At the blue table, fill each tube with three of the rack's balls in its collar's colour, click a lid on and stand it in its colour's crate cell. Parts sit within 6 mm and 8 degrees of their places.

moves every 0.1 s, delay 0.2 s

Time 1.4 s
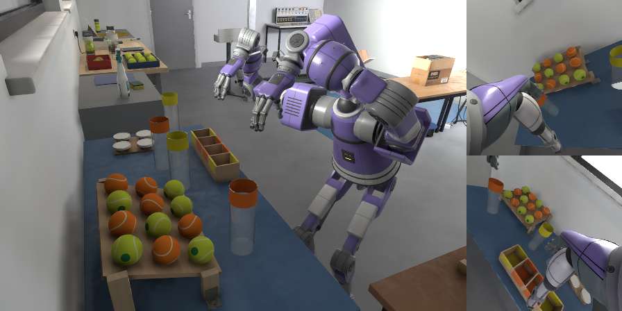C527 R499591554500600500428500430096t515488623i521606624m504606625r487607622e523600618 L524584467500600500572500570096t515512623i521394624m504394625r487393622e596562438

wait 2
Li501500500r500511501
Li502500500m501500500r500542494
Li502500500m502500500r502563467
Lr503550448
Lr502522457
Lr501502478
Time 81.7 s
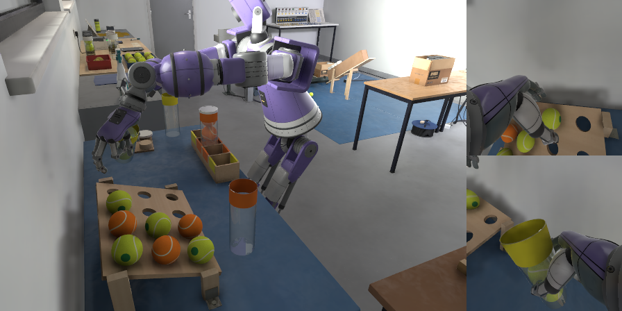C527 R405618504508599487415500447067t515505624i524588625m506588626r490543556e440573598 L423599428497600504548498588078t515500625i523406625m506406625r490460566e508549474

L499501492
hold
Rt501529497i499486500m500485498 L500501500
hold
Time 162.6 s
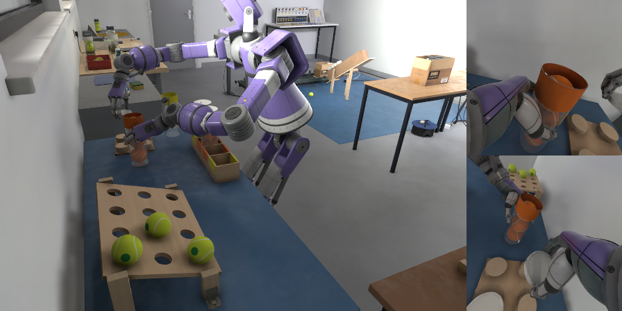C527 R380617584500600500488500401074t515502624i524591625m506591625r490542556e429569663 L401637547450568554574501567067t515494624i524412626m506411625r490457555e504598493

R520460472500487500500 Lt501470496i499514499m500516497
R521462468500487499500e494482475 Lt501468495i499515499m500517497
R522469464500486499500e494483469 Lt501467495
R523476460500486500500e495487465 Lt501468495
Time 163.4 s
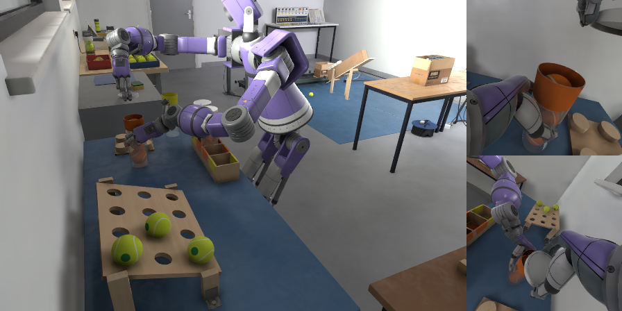C527 R398593554500600500527500404074t515502624i524591625m506591625r490542556e425558638 L402637547450568554574501567067t516494624i524412625m506412625r490457555e504598493

R504527490
R501517497t501536496i498480499m501483498r500501499 Lt500471497i499514500
R500508500 Lt500470496m500516498
R500503501
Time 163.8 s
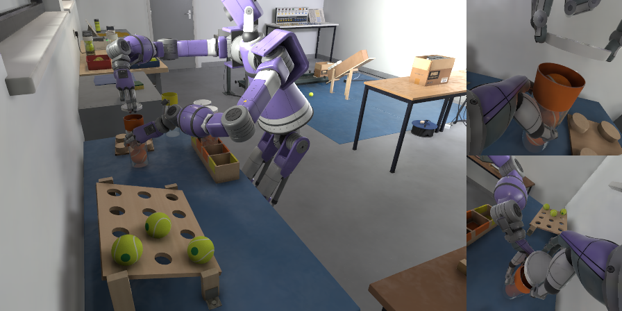C527 R401603548500600500533500405074t515502624i524591625m506591625r490543556e425563633 L402637547450568554574501567067t516494624i524412626m506411625r490457555e504598493

Lt500467495i498516499m500517497
Lm500518497
R500501500499500500500
R500503502494500498500
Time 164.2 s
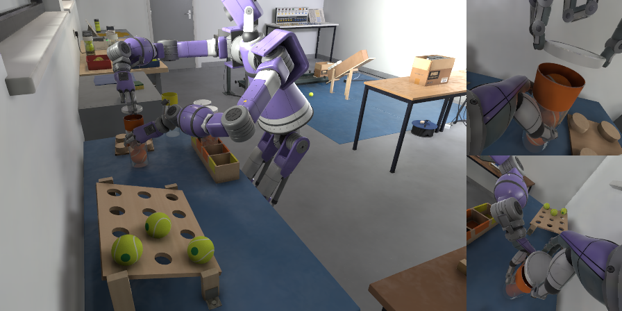C527 R401603548500600500532500405074t514502624i524590625m507591625r490543555e425564634 L402637547450568554574501567067t516494624i523412626m506411625r490457555e504598493

R500506504488500496500
R498508508485500494500
R497509508485500494500 Lt499468495i499515499m500517497
R498510505490500497500
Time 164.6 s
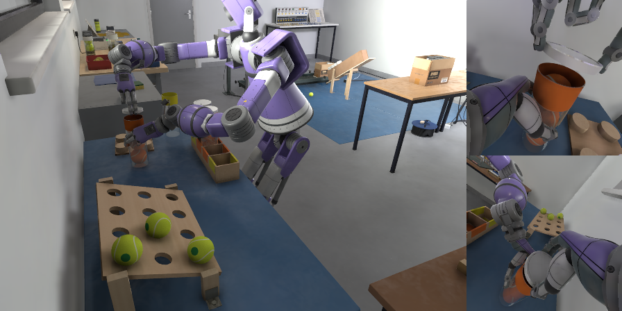C527 R401605549505599485532485407074t514502624i524590625m507591625r490543555e426570640 L402637547450568554574501567067t516494624i523412626m506412625r490457555e504598493

R500511501
R501507497 Lt499470496i499514500m500516498
R502503494501501499500
R503501491501505500500 Lt499472497i499513500m501515498
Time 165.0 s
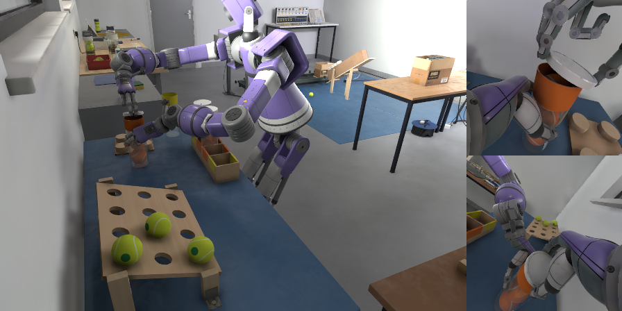C527 R401609550507597477532475408074t514502624i524590625m507591625r490543555e427575643 L402637547450568554574501567067t516494624i524412625m506411625r490457555e504598493

R503501490502510501500
R503501492505513501500t504536496e498489504 Lt499471496
R502502494508515501500e497483502 Li499514499m500516497
R500502495508517501500
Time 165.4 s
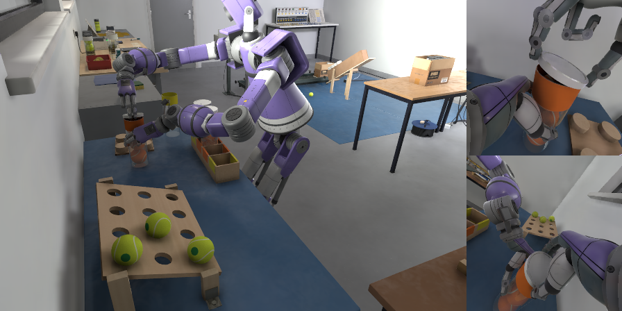C527 R402610547504598480520480404074t513501624i524589625m507590625r490543555e426573643 L402637547450568554574501567067t516494624i524412626m507411625r490457555e504598493

R500502496508518501500
R500502497507518500500
R499501497506519500500 Lt499472497i499513500m500515498
R499501498505519499500 Lt499473497
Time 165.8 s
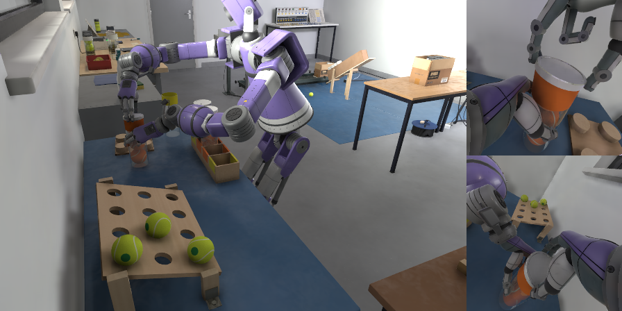C527 R402611546500600492495492400074t514501624i524589625m507589625r490543555e425567643 L402637547450568554574501567067t516494624i524412625m507411625r490457555e504598493

R499502500505519499500 Lt498474497i499512500m500514498
R500502501504519499500
R501502502502517500500t503529499i498487500m500489499
R501501501500511500500t501510501i499495500m500496500
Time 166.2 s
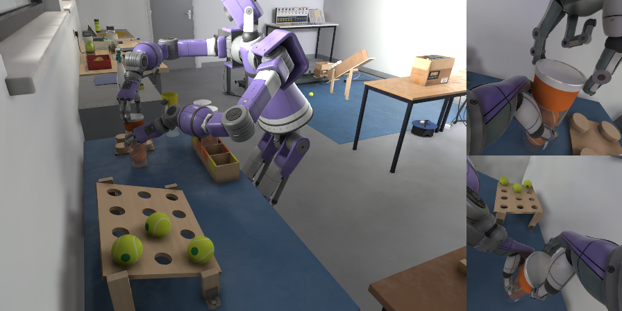C527 R401612546500600499468499405074t514501624i524589625m507589625r490543555e425562642 L402637547450568554574500567067t516494624i524412625m507411625r490457555e504598493

Rt500499500i500501500m500501500
Rt500499500
Rt501499500i500502500m500502500
Rt501499500i500502500m500502500
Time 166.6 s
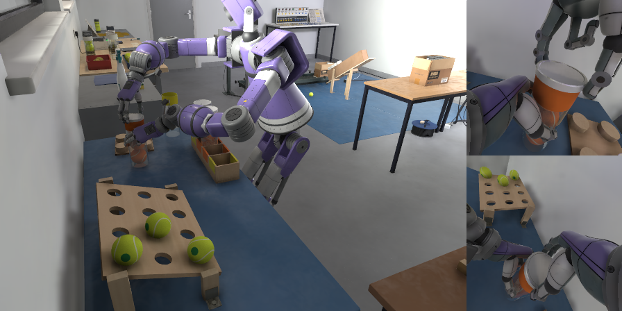C527 R401612547500600499459499409078t513498624i524591625m506591625r490543555e425562643 L402637547450568554574501567067t515494624i524412625m507411625r490457555e504598493

Rt501496500i500506500m500507500r500499502
Rt501493500i500509500m500508500r500499505
Rt501496500i500507500r500499505 Lt500473497i498513500m500515498
Rt501500500r500499505
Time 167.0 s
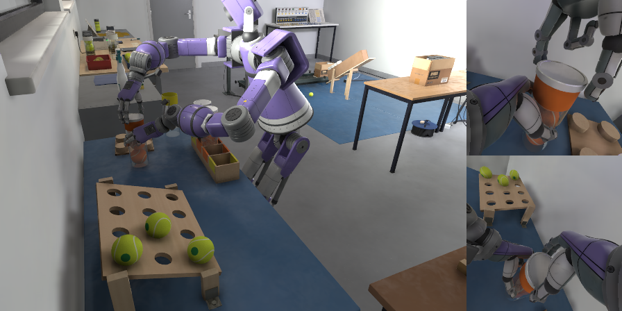C527 R401612547500600499459499409090t514493624i524597625m506598625r490542558e425562643 L402637547450568554574501567067t515494624i524412625m507411625r490457555e504598493

Rr500499505
Rr500499504
Rr500499503 Lt500472497i499514500m500516498
hold
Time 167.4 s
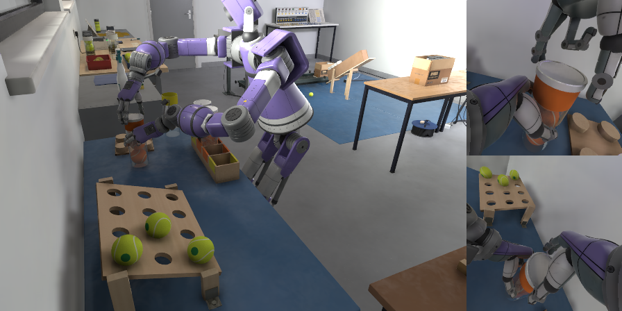C527 R401612547500600499459499409092t515493624i524601625m506600625r490541564e425562643 L402637547450568554574501567067t516494624i524412626m507411625r490457555e504598493

hold
R500494501e500493500 Lt500470496i498515499m500516497
R500488503501500500500 Lt500468496m500517497
R505484512
R510486523
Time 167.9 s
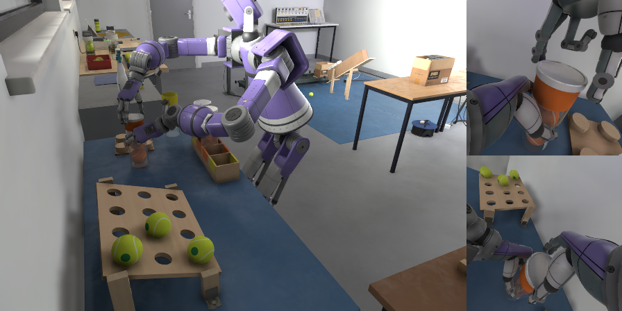C527 R401610547500600500459499409092t515493624i524601625m506600625r490540566e425560643 L402637547450568554574501567067t516494624i524412626m507412625r490457555e504598493

R511492530 Lt500469496
R510501528
R507511518
R503517507 Lt499470497i499513500m500515498
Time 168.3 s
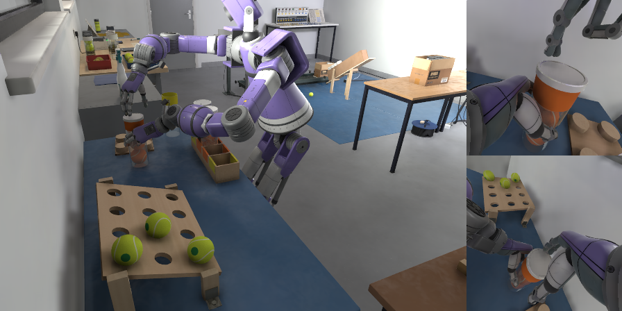C527 R405606557499600500459500409092t515493624i524601625m506600625r490540566e427558654 L402637547450568554574501567067t516494624i524412626m507412625r490457555e504598493

R501518502
R501519502
R501518502 Lt500469495i499515499m500517497
Lt500467494i499517499m500519496
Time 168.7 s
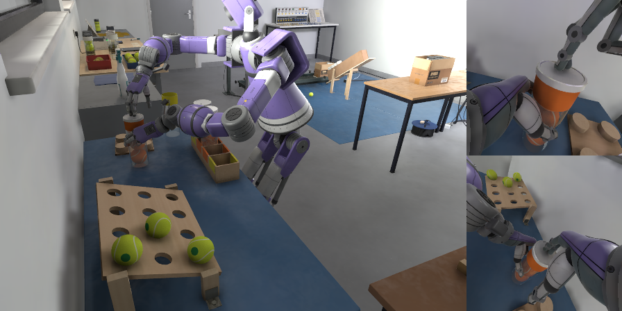C527 R407609559498600498459497409093t515493624i524601625m506600624r490540566e427561657 L402637547450568554574501567067t516493625i524412626m506411625r490457555e504598493

Rm500500503
Ri500499500
L499501499500500500500
Ri499499500m500500503
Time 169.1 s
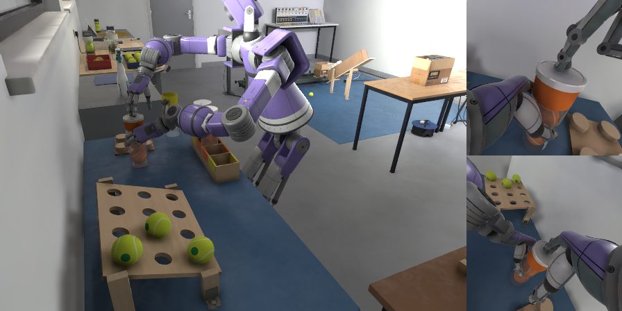C527 R407610560497600495459494409093t515493624i524601625m506601623r490540566e427561658 L402637547450568554574501567067t516493624i524412626m507411625r490457555e504598493

Rm500500504
hold
Rm500500504 Lt499472497i498514500m500516498
R500512501 Lt499488499i499506500m500507499
R500507501i501500500 Lt500501500i500499500m500499500
R498499496 Lt500501500
R495491489 Lt500501500i500499500m500499500
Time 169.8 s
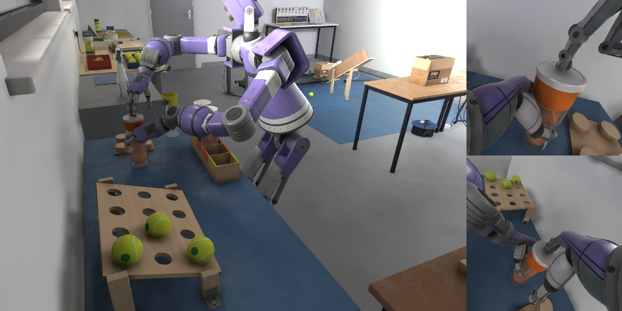C527 R407609560497600496459495409092t515493624i523600625m506601626r490540566e427561658 L402637547450568554574501567068t516494624i524411626m507410625r490457555e504598493

R490490478 L499500500t500501500i500498500m500498500
R487494469m500500498 Lt500504500i500496500m500496500r500500501
R489505473 Lt499512499i500490500m500491500r500502505
R493513483 Lt499512499i499491500m500489500r500501505
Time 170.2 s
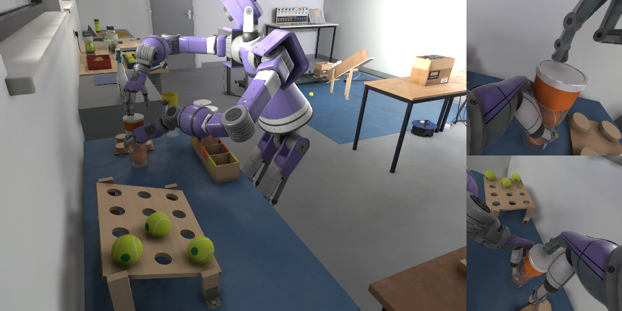C527 R404606554500600500459500409092t515493624i524600625m506600628r490540566e426559648 L402638547450568554574501567073t516496624i524409626m507408625r490457555e504598493

R496515493 L502497498t499508500i499493500m500493500r500501505
R498513499 L505493495t500502501i500499500m500498500r500501505
R500508500 L511486489r500501505
L516480484i500501500r500501504
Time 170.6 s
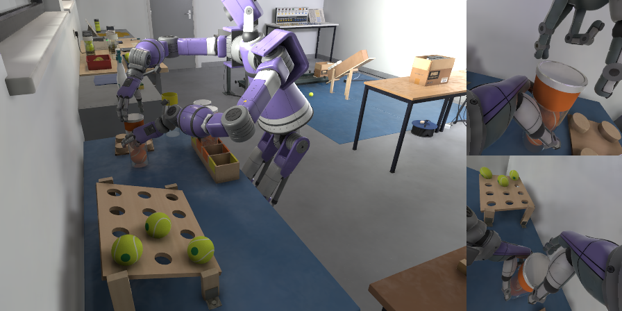C527 R401611547500600500459500409092t515493624i524600625m506600626r490540566e425562643 L402637547450568554574501567096t515509624i524398625m507398625r490458561e505597492

L518476480
L518476480
L514480485e515482485
Re500497501 L509488490
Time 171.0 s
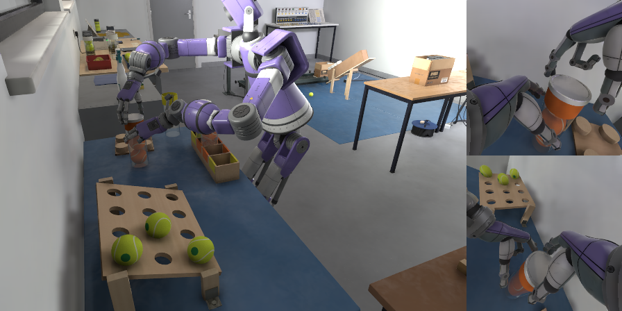C527 R401612547500600500459500409092t515493624i524600625m506600626r490540566e425562643 L409628539450568554574501567094t515508624i524399625m507398625r490460566e513591485

L504495495
L502498498
hold
Rt500503500i500498500
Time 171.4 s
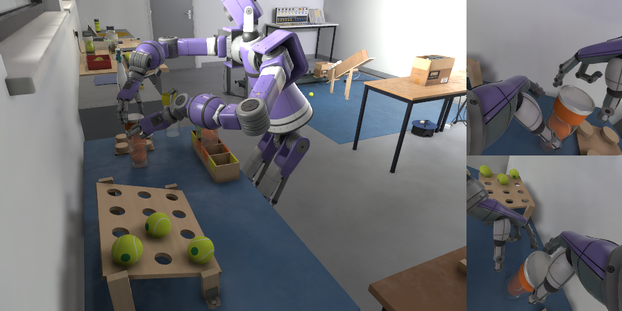C527 R401612547500600500459500409092t515493624i524600625m506600626r490540566e425562643 L412623536450568554574501567094t515508624i524399625m507398625r490460566e515587482

Rt500509500i500492500m500494499
Rt500513500i500487500m500489499
Rt500506500i500495500m500488500
Rt500501500i499500500m500495500
Rt500513501i499494501
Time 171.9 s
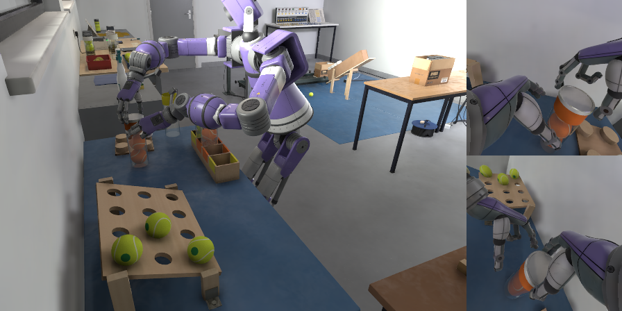C527 R401612547500600500459500409077t515501624i524592625m506593625r490540566e425562643 L412623536450568554574501567094t515508624i524399625m507398625r490460566e515587482

Rt501527499i499487500m500491499r500500497
Rt502538496i499481500m500484498
Rt502537496m500483498r500500497
R500496500t502537495r500500497 L500499495500501500500
R501489500i499481499 L500497487501502501500
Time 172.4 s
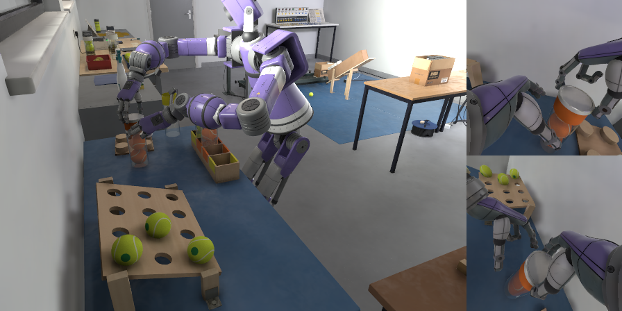C527 R401612547500600500459500409074t515503624i524592625m506592625r490540563e425562643 L412623536450568554574501567094t515508624i524399625m507398625r490460566e515587482

R507478498r500501497 L501493474502505501500
R515469496 L502489462503508501500
R523472494500499500500t502536495r500501497 L502487458504509502500
R529482493500498500500t502530497i498483500m500486499e501487498 L502487460504508502500e514468489
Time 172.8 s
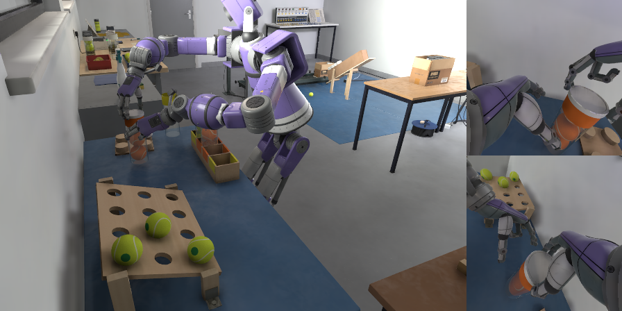C527 R404604547500600500459500409074t515503624i525592625m506592625r490541559e425558643 L412620526454566559579500562094t515508624i524399625m507398625r490460566e521582478

R532489493500498500500t502529498i498484501r500501498e501490497 L502489463503507502500e508463491
R528491494500498499500r500501498e501492496 L501490469503506502500e502467495
R522494496t502531497i498483500 L501493475502504501500e500480498
R518495496500499500500t503535496i498481500m500483498r500501499 L500493478501503501500
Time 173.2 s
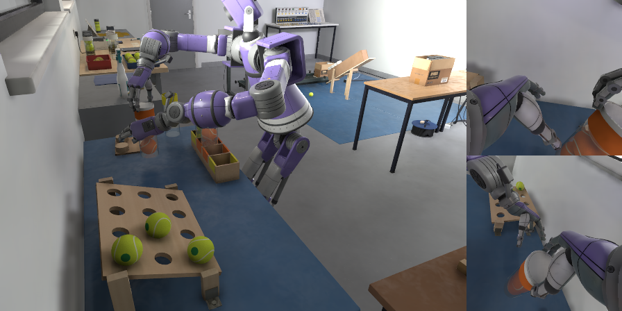C527 R416598544500600500462500408074t515503624i524592625m506592625r490542556e425554642 L413615511459561567585500553094t515508624i524399625m507398625r490460566e525568475

R518496496500499500500t503536495i498480499 L500495480501504500500
R518495496500499500500 L501494481502504501500
R520494495500498500500t502537495 L502494480502505501500
R532491493500498500500 L501491470503506501500
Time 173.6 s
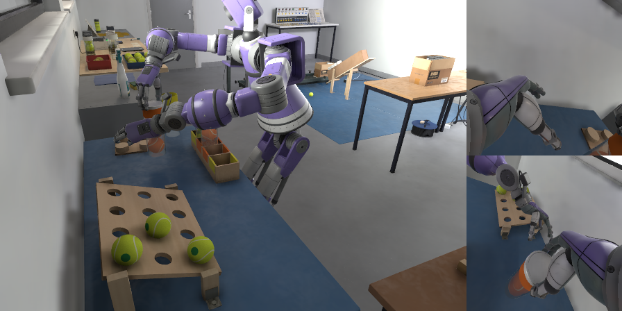C527 R424596542500600500463500407074t515503624i524592625m506592625r490543555e426552640 L413613502461559571587499548094t515508624i524399625m507398625r490460566e526569475

R544488490500498499500t502536496i499481500 L501488462503508502500
R550487490500497500500t502533496i499482500m500485498e503486480 L502490468503507502500
R553487492500497500500e504483480 L501493479502505502500
R552490497500497500500t502537495i498480500m500483498 L500497491
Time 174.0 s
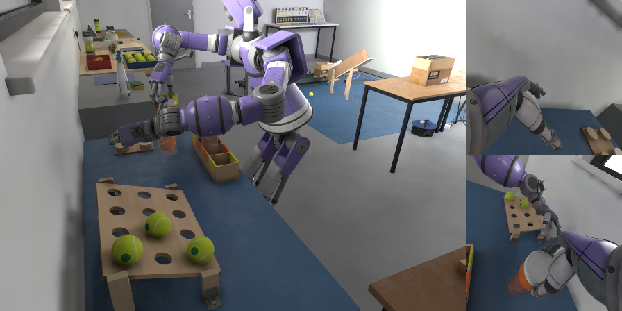C527 R441592538500600500466500406074t515503624i524592625m506592625r490543555e426548634 L414608489467555577592499540094t515508624i524399625m507398625r490460566e525575476

R551490501500497499500t502534496i498482500m500484498 L500498498
R551493505501497499500
R552494509501497500500t502535496i498481500e506486482
R547496513500497500500e507486485
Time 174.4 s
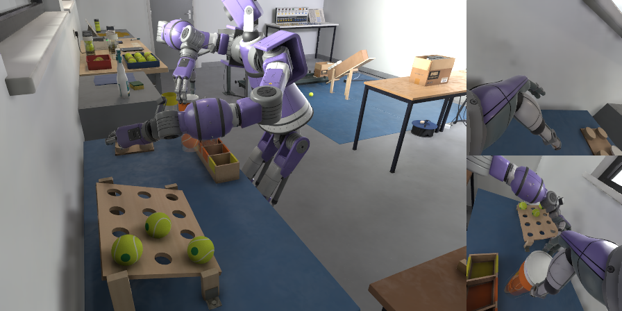C527 R463588538500600500470500405074t515503624i524592625m506592625r490543555e428543625 L414607487468554578593500538094t515508624i524399625m507398625r490460566e524576476

R541497514e507489486 L500500500
R529498511500498499500e506492489
R517500507
R508501504t502536495m500483498
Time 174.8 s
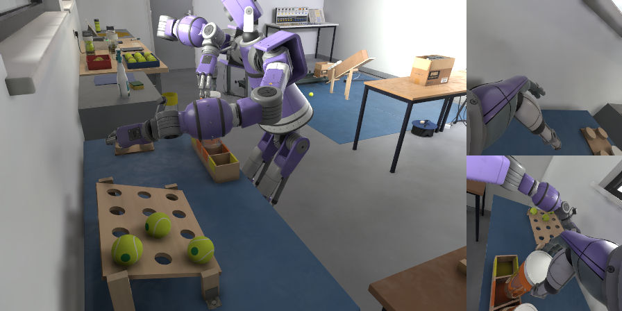C527 R480587543500600500473499404074t515503624i524592625m506592625r490543555e431538620 L414607486468555577593500538094t515508624i524399625m507398625r490460566e524576476

hold
hold
hold
hold
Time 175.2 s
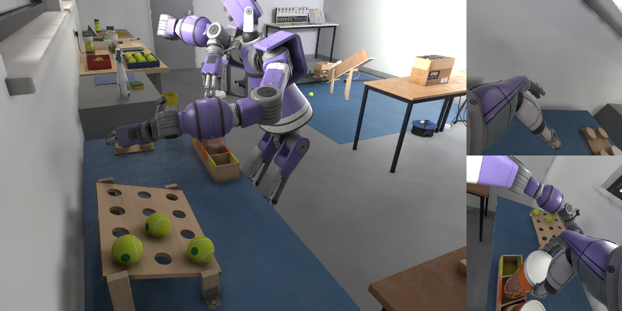C527 R482587545500600500474500403074t515503624i524592625m506592625r490543555e431538619 L414607486468555578593500538094t515508624i524399625m507398625r490460566e524576476

R499505500
R498511501t502534496m500484498
R498517501
R499521500
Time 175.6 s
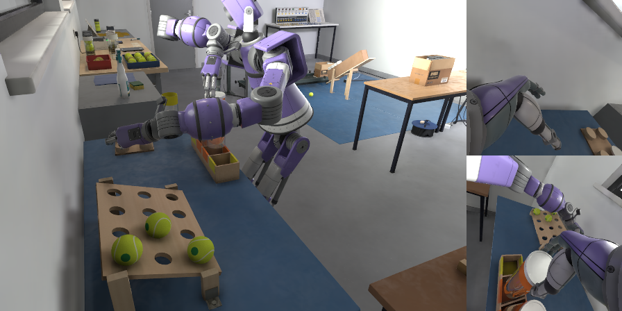C527 R482590545500600500474500403074t515503624i524592625m506592625r490543555e431539619 L414607486468555578593500538094t515508624i524399625m507398625r490460566e524576476

R500526500
R500530500
R500529500
R500526500e499514497
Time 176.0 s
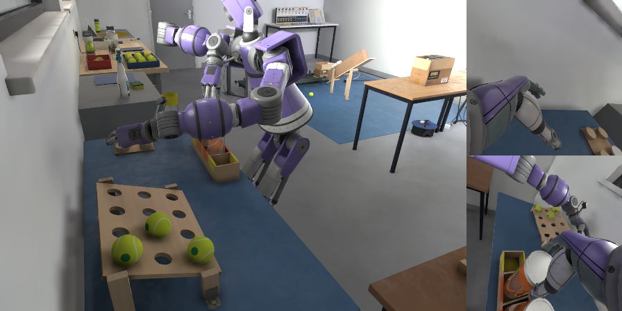C527 R482600545500600500474500403074t515503624i524592625m506592625r490543555e430546618 L414607486468555577593500538094t515508624i524399625m507398625r490460566e524576476

R501519500
R501513500
R500507500
hold
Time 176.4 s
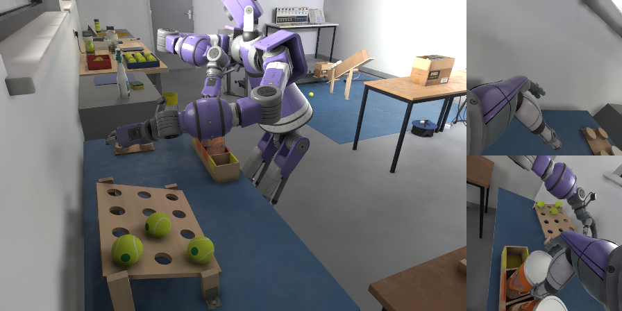C527 R482609545500600500474500403074t515503624i524592625m506592625r490543555e429552616 L414607486468555577593500538094t515508624i524399625m507398625r490460566e524576476

hold
hold
R500500500t501518500i499490501m500492500
Rt501500500i500499500m500499500
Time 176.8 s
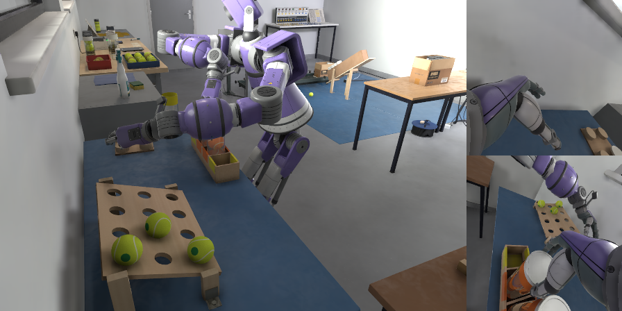C527 R482610545500600500474500403074t515503624i524592625m506592625r490543555e429552616 L414607486468555578593500538094t515508624i524399625m507398625r490460566e524576476

Rt500499500i500501500m500501500
Rt500499500i500502500m500502500
Rt500499500i500502500m500502500
Rt500498500i500503500m500503500
Rt500493500i500506500m500506500r500498504
Rt500495500i500504500m500505500r500497506
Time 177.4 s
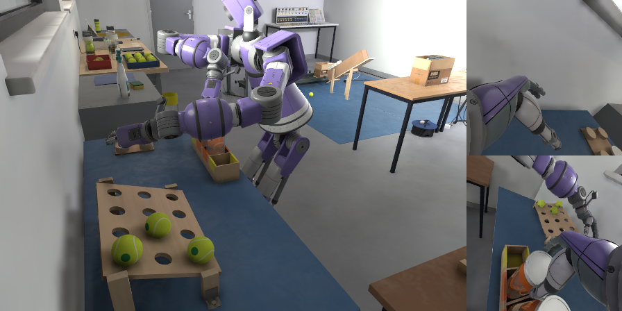C527 R482610545500600500474500403081t516499624i524595625m506595625r490543555e429552616 L414607486468555578593500538094t515508624i524399625m507398625r490460566e524576476

Ri500501500m500501500r500498507
Ri500498500m500499500r500499506
R500497500t499501500
R500491500r500500503
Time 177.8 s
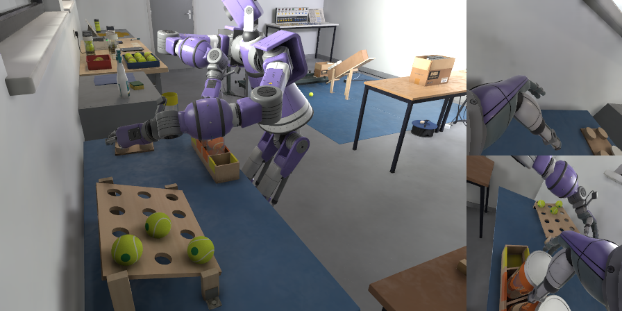C527 R482610545500600500474500403089t516494624i524599626m506599625r490540563e429552616 L414607486468555578593500538094t515508624i524399625m507398625r490460566e524576476

R495482503
R487473507499500498500
R474474514498501495500t500497500i500503500m500503500
R460484521497502492500
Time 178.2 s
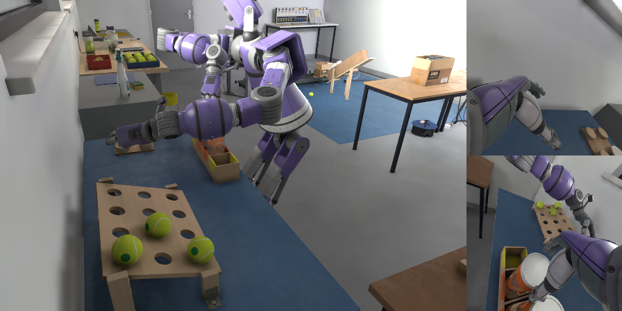C527 R479603546501600499474500403088t515495624i524598625m506598625r490540566e428548621 L414607486468554578593500538094t515508624i524399625m507398625r490460566e524576476

R452492525497502491500
R449495526497502491500e501511569
R449495526496502491500e507511565
R449495525496502490500e511511557
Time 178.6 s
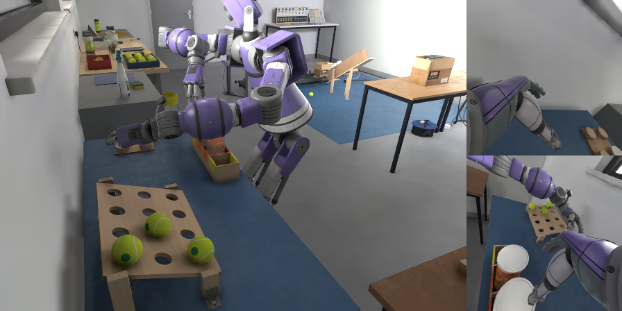C527 R461598556514599495471499404094t515492624i524601625m506601625r490540566e426552649 L414607486468555578593500538094t515508624i524399625m507398625r490460566e524576476

R448495526496502490500
R447495526497502491500
R449496526497502491500
R449495526496502491500
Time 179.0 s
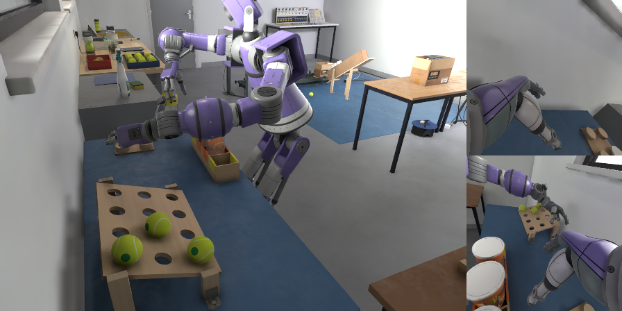C527 R439595567527596488468498405094t515492624i524601625m506601625r490540566e431557670 L414607486468555577593500538094t515508624i524399625m507398625r490460566e524576476

R450496526497502491500
R449496527497502491500
R450496527497502490500
R451498528496502490500e499504498
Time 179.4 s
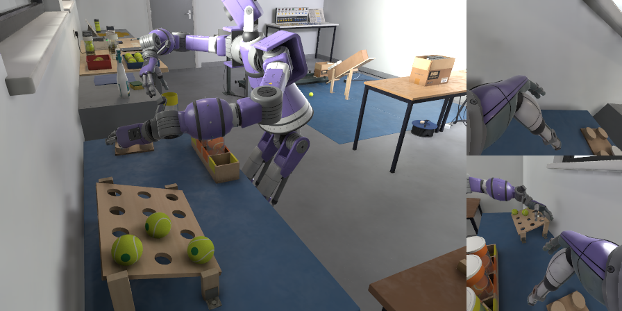C527 R418593578540590482465497406094t515492624i524601625m506601625r490540566e435561677 L414607486468555577592500538094t515508624i524399625m507398625r490460566e524576476

R456503532496502490500
R462510538496503489500
R471519544496503488500
R485526546496503489500
